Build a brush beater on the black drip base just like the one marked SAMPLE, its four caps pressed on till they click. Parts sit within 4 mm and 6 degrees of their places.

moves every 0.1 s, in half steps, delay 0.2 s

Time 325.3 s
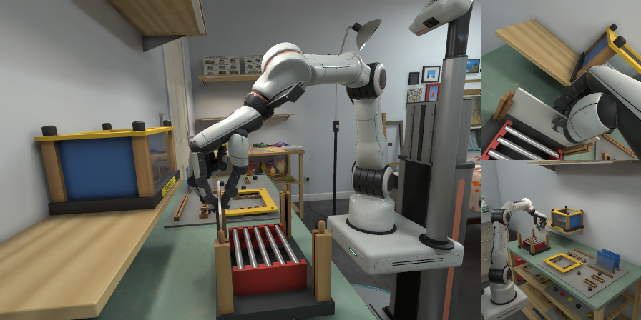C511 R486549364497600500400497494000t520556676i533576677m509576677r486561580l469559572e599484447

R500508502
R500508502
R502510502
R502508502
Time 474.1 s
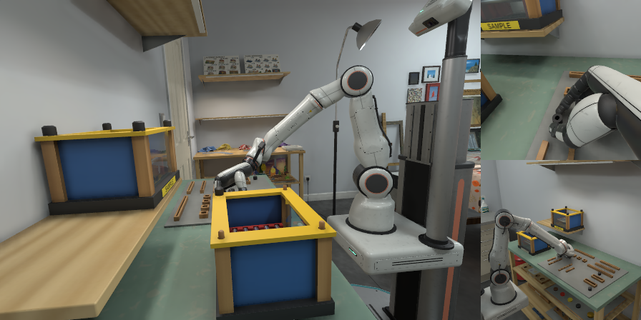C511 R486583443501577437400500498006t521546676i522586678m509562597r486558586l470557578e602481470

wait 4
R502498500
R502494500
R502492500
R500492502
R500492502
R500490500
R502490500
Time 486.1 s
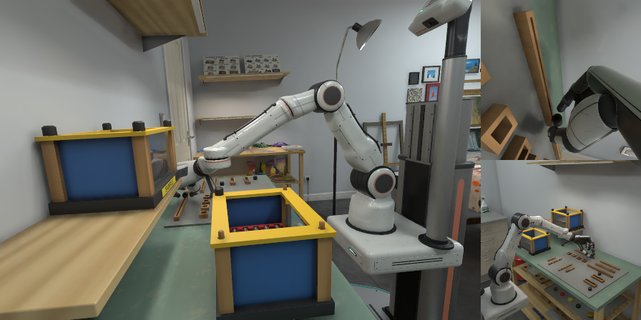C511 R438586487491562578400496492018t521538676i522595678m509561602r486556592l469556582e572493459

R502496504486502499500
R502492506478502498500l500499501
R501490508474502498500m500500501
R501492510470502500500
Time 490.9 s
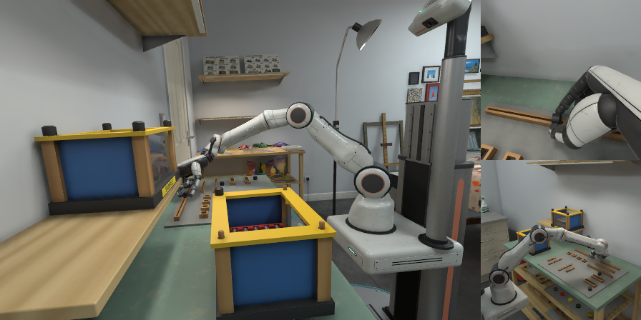C511 R438580488501577436400500499007t522545676i522586679m509561606r486557594l470555585e561507494

Rt501509498i502492497m500500495r500500496l501501496
Rt501512497i501491497
Ri501491497m500500495r500500496l501501496
Rt501512497i501490497m500500495r500500496l501501496
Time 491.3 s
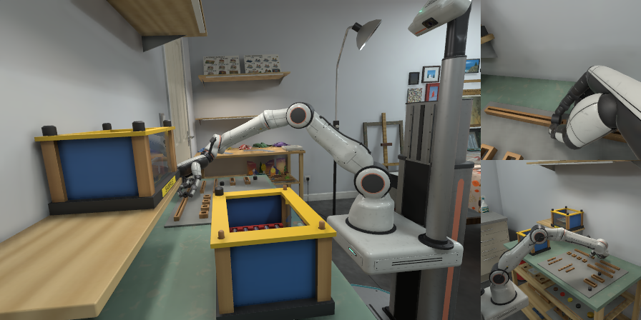C511 R438580488501577436400500499006t522545677i523583678m509562602r486557591l470556582e561507494

Rt501511497r500500496
Rm500500496r500501496l500501497
Rm500500496r500501496l500501497
hold
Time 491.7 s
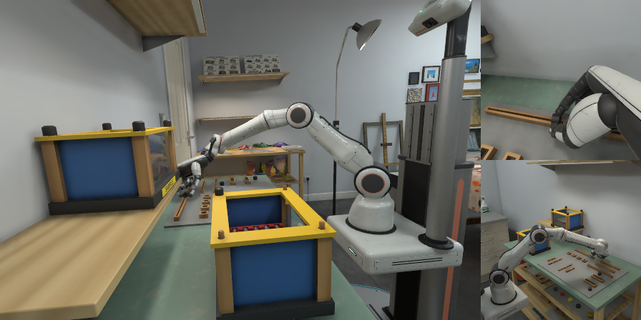C511 R438580488501577436400500499005t522546676i522583678m509562597r486557586l471557577e561507494

Rm500500496r499501496l500501497
R502496500
R502492500m500501496r499502498
R502488500
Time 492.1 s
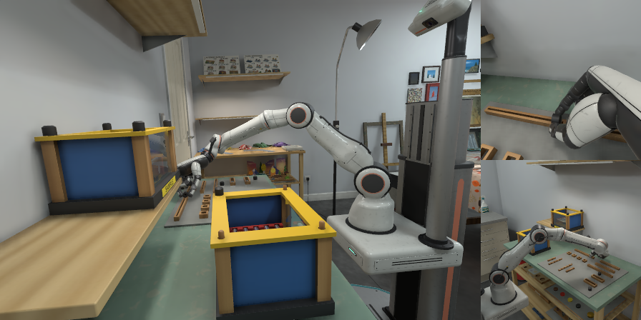C511 R438580488501577436400500499006t522546676i522583678m509562593r486558582l470558574e561507494

R502488500m500501498r500502499l500501499
R502488498
R502488498
R502488500
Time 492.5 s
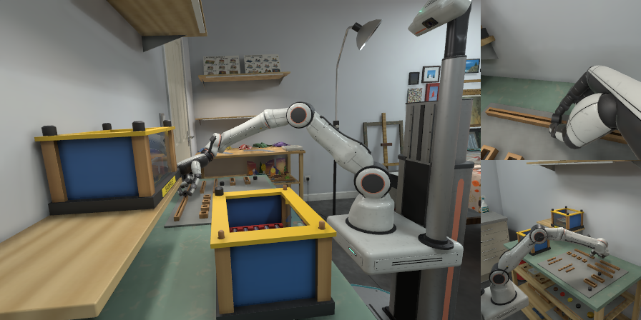C511 R438578488501577436400500499006t522546676i522583678m509564589r486560580l469560572e562507494

R502492500
hold
hold
hold
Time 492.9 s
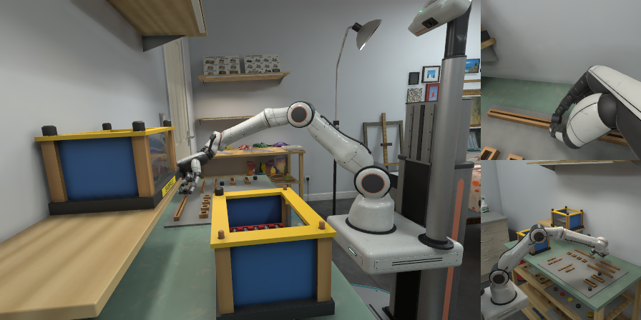C511 R438577488501577436400500499006t522546676i522583678m509564589r486560580l469560572e562507494

R508488497504500502500
R514476495508498501500
R521464488512498501500
R529460484518500501500
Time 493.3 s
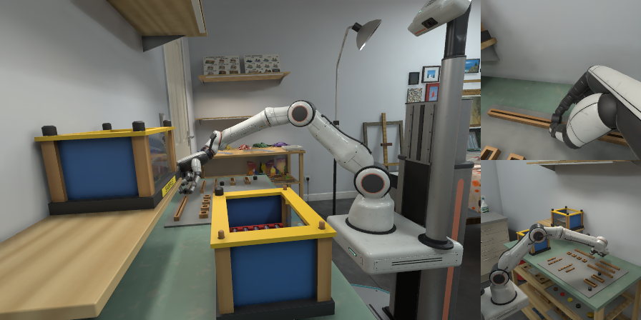C511 R439575488501579438400500498006t522546676i522583678m509564589r486560580l469560572e564504493

R537454479522500502500
R540454477526498502500
R544458471526498500500
R546460467526500500500
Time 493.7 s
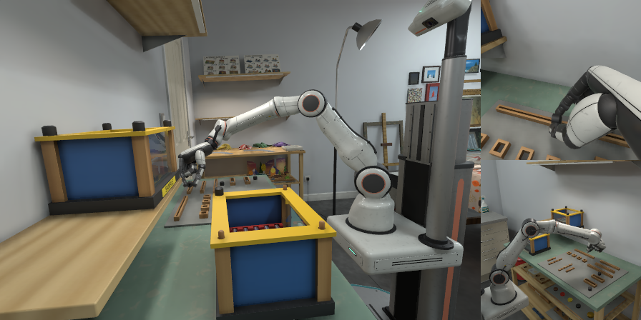C511 R445568485500586449400499498006t522546676i522583678m509564589r486560580l469560572e571497487

R545462465526500500500
R545464465526498500500
R547468462526498500500
R547470460528498500500
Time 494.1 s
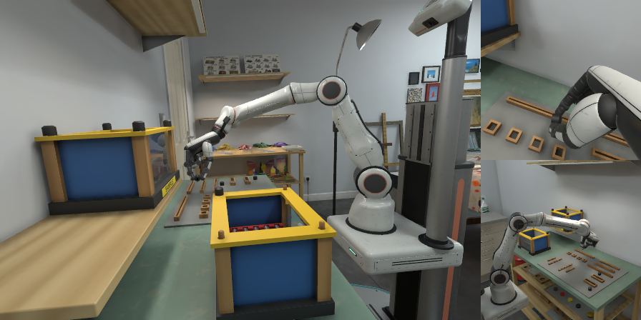C511 R456561478498595469400498498006t522546676i522583678m509564589r486560580l469560572e588486476

R547472460526498500500
R547472458526498500500
R545474459526500500500
R545476455526500500500
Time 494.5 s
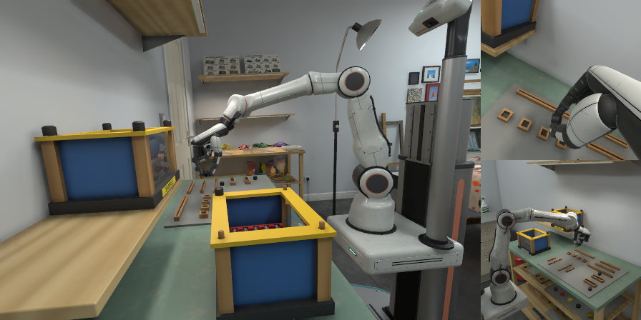C511 R466556471497599488400497497006t522546676i522583678m509564589r486560580l469560572e603481468

R545478455524498500500
R545476455524498500500
R543476453526500500500
R540476451526500498500
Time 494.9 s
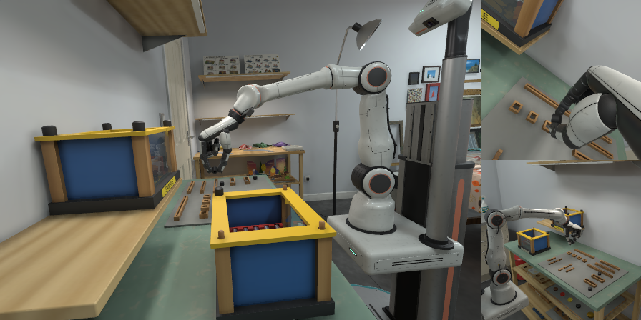C511 R475552462496600507400496497006t522546676i522583678m509564589r486560580l469560572e616480465

R540478451524498498500
R540478451524498500500
R538482451524500500500
R536482449524500498500
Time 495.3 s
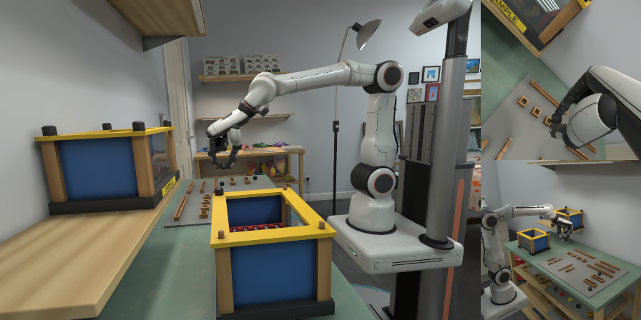C511 R484548453494596526400495496006t522546676i522583678m509564589r486560580l469560572e625480466

R536482449524500498500
R536484449522500498500
R536488449522500498500
R534490449520500499500
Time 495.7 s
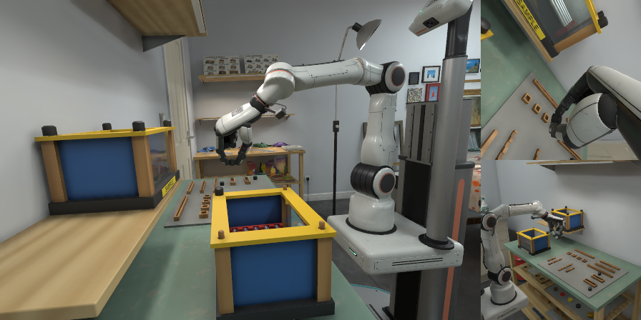C511 R492544444493590543400495495006t522546676i522583678m509564589r486560580l469560572e627480468

R534492447520500499500
R534494447520500497500
R536498447518502497500
R536500447516502497500
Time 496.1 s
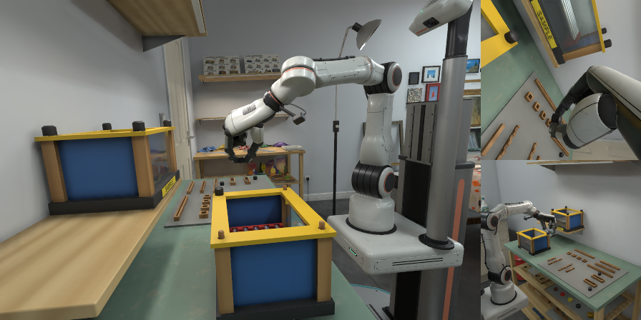C511 R499542433492582556400494494006t522546676i522583678m509564589r486560580l469560572e624480468

R536502447516500497500
R536504447516500497500
R534508447516502499500
R534508445516502499500
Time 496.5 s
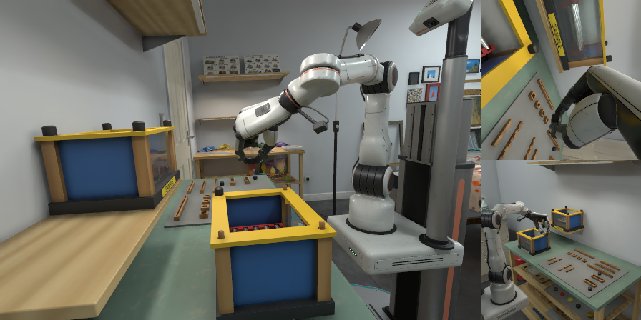C511 R506541424492576565400494493006t522546676i522583678m509564589r486560580l469560572e620480466

R534508447514502497500
R536508447512502497500
R534510447510500497500
R534510447508500497500
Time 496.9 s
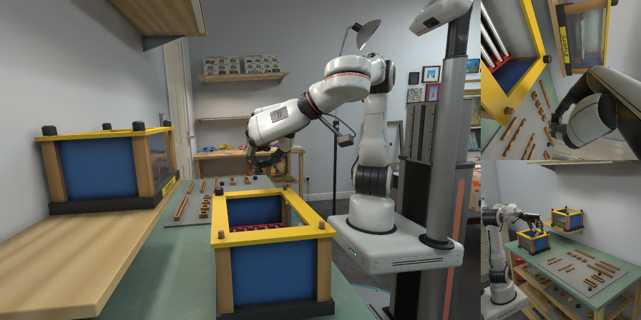C511 R513542413491568572400494494006t522546676i522583678m509564589r486560580l469560572e615480460

R532512449506502498500
R530512452
R525516460
R522520470
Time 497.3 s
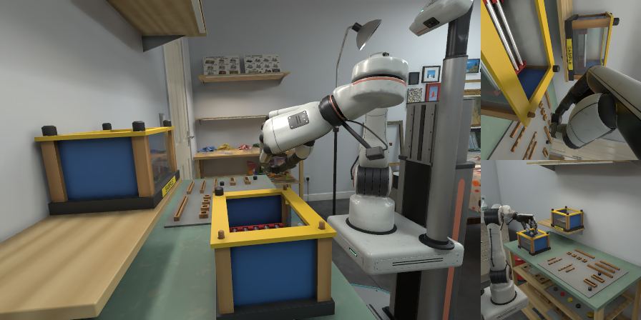C511 R521544400491564576400494493006t522546676i522583678m509564589r486560580l469560572e611481451

R513522483
R505518492
R502510498
hold
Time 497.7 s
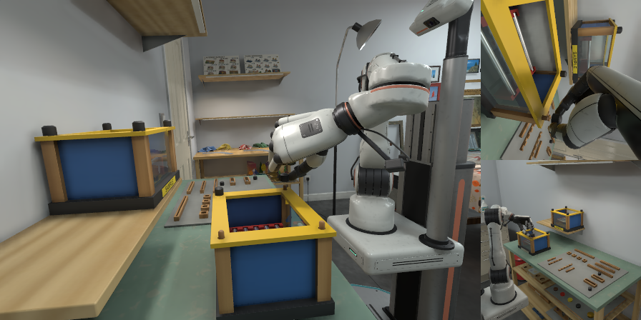C511 R524549395492564576400495494006t522546676i522583678m509564589r486560580l469560572e610482447

hold
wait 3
R500498504
R500498506
hold
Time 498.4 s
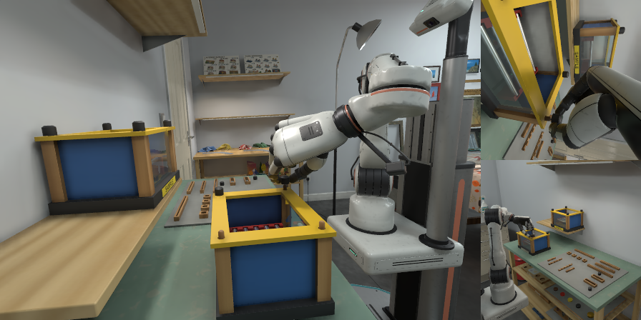C511 R524549395492565576400495494006t522546676i522583678m509564589r486560580l469560572e610482447

hold
R500500502
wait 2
R500498504
R500500506
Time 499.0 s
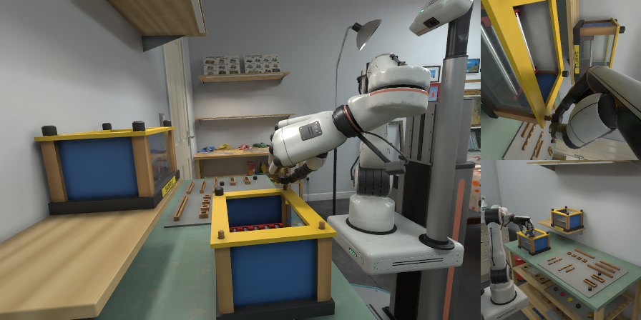C511 R524549396492565576400495494006t522546676i522583678m509564589r486560580l469560572e610482447

R500502504
R500504502
R500504502
R500504502
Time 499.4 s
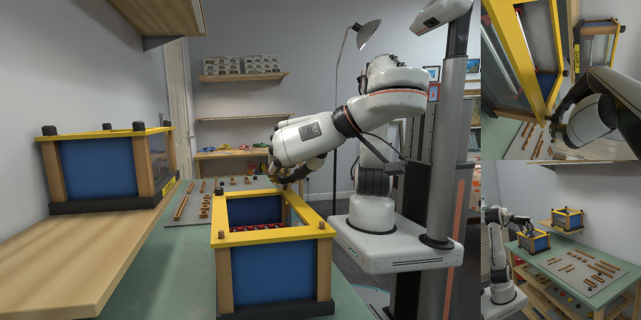C511 R524550396492565576400495494006t522546676i522583678m509564589r486560580l469560572e610482447

R500504502
hold
R502502502
R502502502
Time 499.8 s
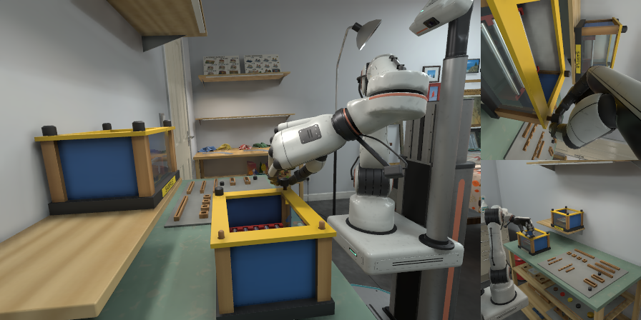C511 R524551396492564576400495494006t522546676i522583678m509564589r486560580l469560572e610482447

R500502502
R500502502
R500502502
R500502502
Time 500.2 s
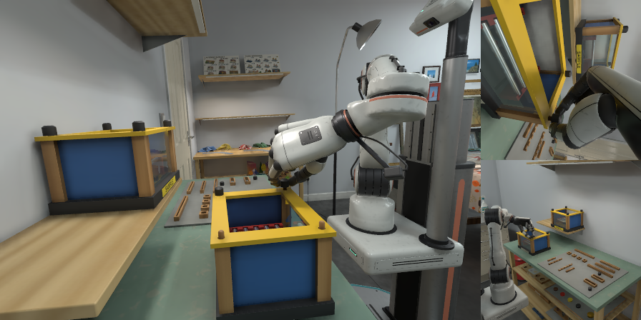C511 R524552396492564576400495494006t522546676i522583678m509564589r486560580l469560572e610482447

Rt501512497i501491498r499501499
R500502502
hold
hold
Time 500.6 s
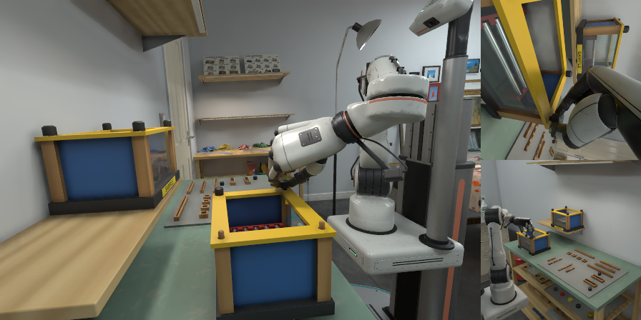C511 R524552396492565576400495494006t521547676i522584679m509564589r485561579l469560572e610482447

hold
Rt501505498i501495498
Rt500499500i500499500
Ri500501500
Rt500499500i500502500
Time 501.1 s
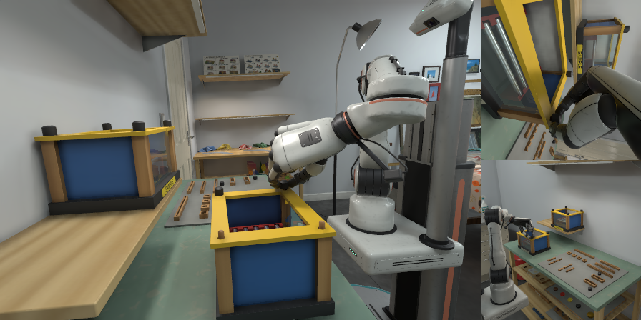C511 R524552396492564576400495494006t521546676i522584678m509564589r485561579l469560572e610482447

Rt500499500i499502500
Rt500498500i499503500
Rt500492500i499510500m500499506r500498505l501498504
Ri499509499l500499505
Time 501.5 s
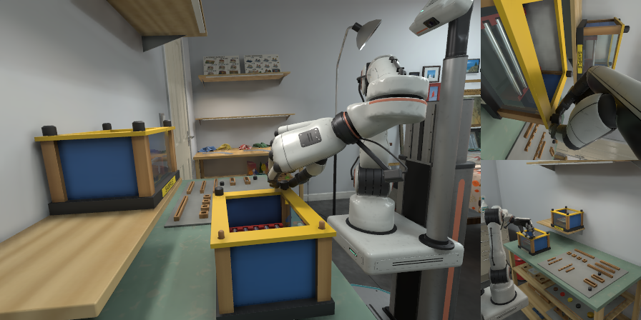C511 R524552396492565576400495494010t521544676i522586679m509564589r485561579l469560572e610482447

Rt500496500i500505499m500498510r501496506l501496506
Rt500501500m500500506r500499507l501498506
Rt500501500m499502505r500499506l500500504
Rm499500503r500501505l500501504
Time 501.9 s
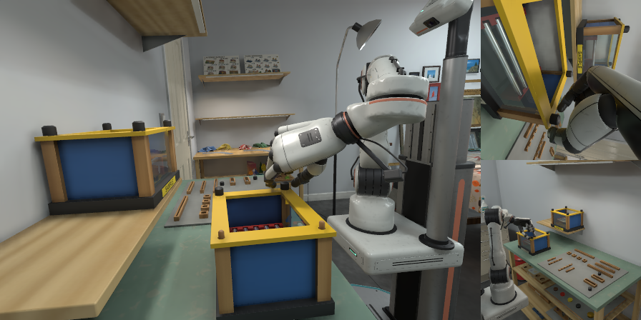C511 R524552396492565576400495494020t521537676i522595678m509562599r486557588l469556579e610482447

Rm500500503r500500503
Rm500500503r500500503
Rm500500503l501499501
R502498504498500500500
R500496504492500499500m500500502l501499501
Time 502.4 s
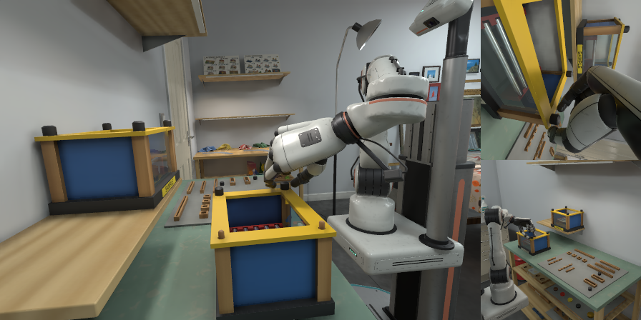C511 R524552396492565576400495494019t521538676i522595678m509562604r486557594l469557584e610482447

R500494506486500497500m500500501
R500494506480500497500
R502492506474500498500
R501490508470500498500
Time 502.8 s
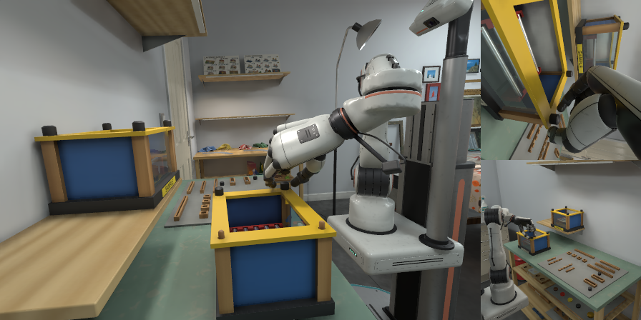C511 R524552396493571570400496494019t521538676i522595678m509562605r486557594l470556584e611481451

R501490510468500498500
R501492510468500498500
R501492508468500500500
R501492508468500500500
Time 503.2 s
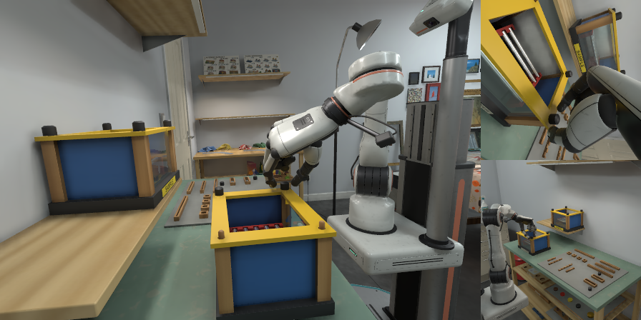C511 R524551395495585552400497495019t521538676i522595678m509562605r486557594l470556584e616480461

R501494510468500498500
R501496512468500498500
R501498512468500498500
R501498512468500498500
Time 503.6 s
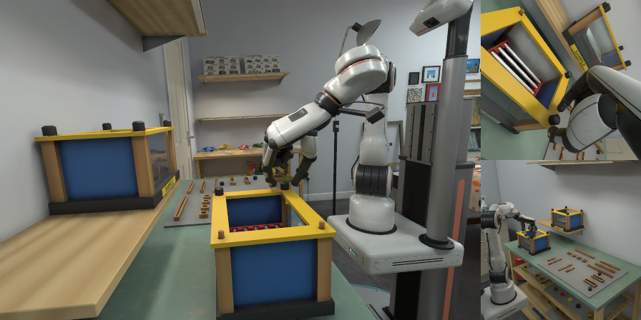C511 R524550395496595530400497496019t521538676i522595678m509562605r486557594l470556584e623480471

R501500510470500498500
R501500508474500500500
R501500508480500499500
R500498506486500499500
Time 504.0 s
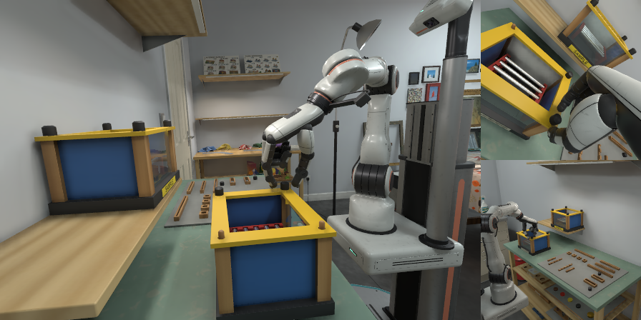C511 R524549394497599511400498496019t521538676i522595678m509562605r486557594l470556584e629481477

R500498504492502499500
R500500504496502500500
hold
R500498502
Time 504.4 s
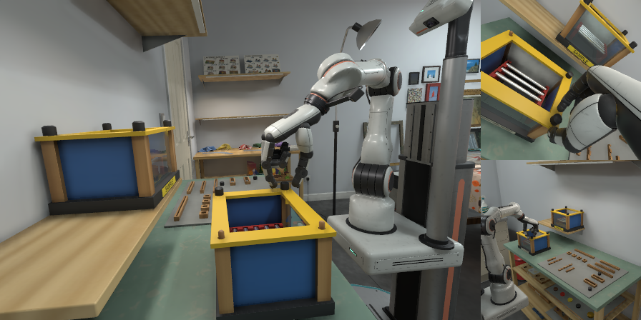C511 R524549394498600502400498497019t521538676i522595678m509562605r486557594l470556584e633482480

hold
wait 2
Rt500504500i499496500
R500500502
R500502502t500504500i500496500
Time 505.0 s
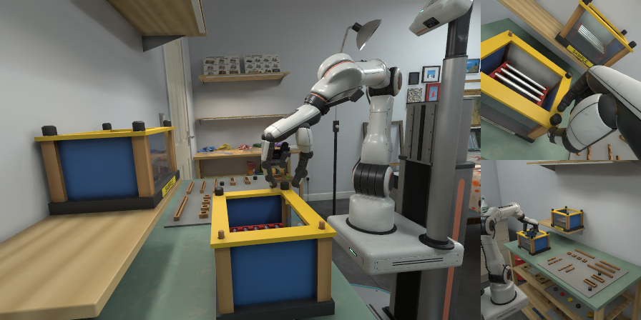C511 R524549394498600501400498497019t521538676i522595678m509562605r486557594l470556584e633482480

Rt500503500i500495500
Rt500503500
Rt500503500i501495500
Rt500503500i501495500
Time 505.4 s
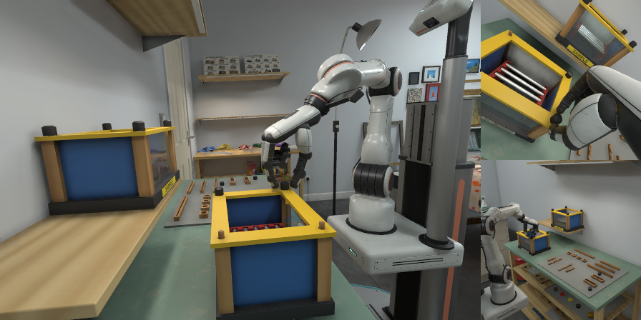C511 R524549394498600501400498497010t521544676i522589678m509562605r486557594l470556584e633482480

Rt500503500i501495500
Rt500501500i500498500
Rt500505498i500495498m500500498r500500498l500500498
Rt501510497i501490496m500499495r500500496l500500496
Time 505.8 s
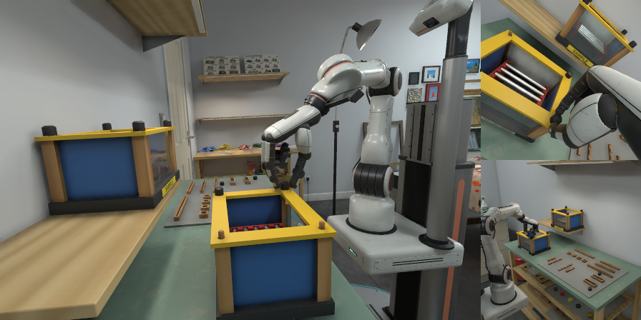C511 R524549395498600501400498497007t521545677i522586679m509562605r486557594l470556584e633482480

Rt501512497i502489496r500500496l501500496
Rm500500495r500500496l501501496
Rm500500495r500500496l501501496
Rm500500496r500501496
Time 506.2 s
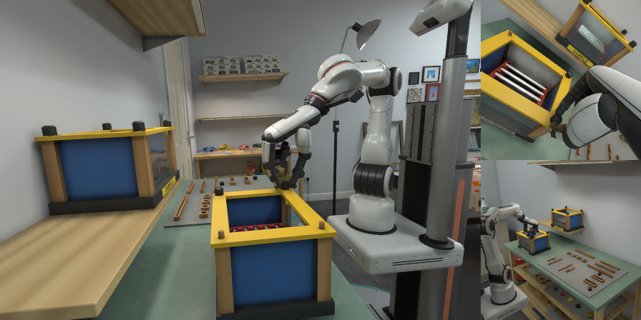C511 R524549395498600501400498497005t522546676i523584677m509561600r486557589l470556580e633482480

Rm500500496r500501496l500501497
Rm500500496r500501496l500501497
Rm500500496r500501496l500501497
Rm500500496r500501496l500501497
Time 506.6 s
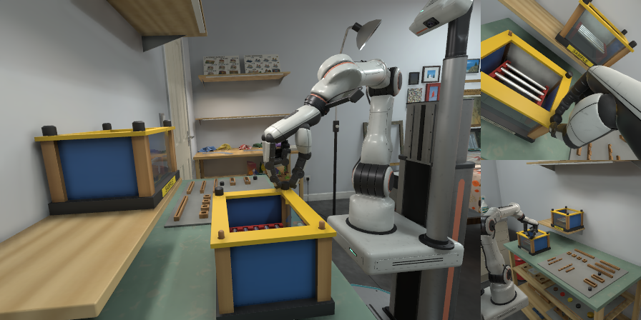C511 R524549395498600502400498497005t522546676i523584678m509562594r486558584l470558575e633482480

hold
Rm500502498r499502498l500501499
hold
hold
hold
